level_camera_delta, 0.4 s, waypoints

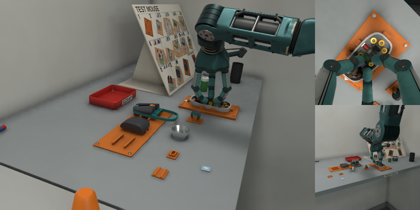R 177 269 753, 15 98 14, -20 17 -97, 18, tips 0 -16 153, 15 9 153, -16 9 153. Base. Camera 307, 3 38 93, 100 -8 0

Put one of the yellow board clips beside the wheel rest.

R500504499501500500501t500499501i500500500m500500500 B500500500
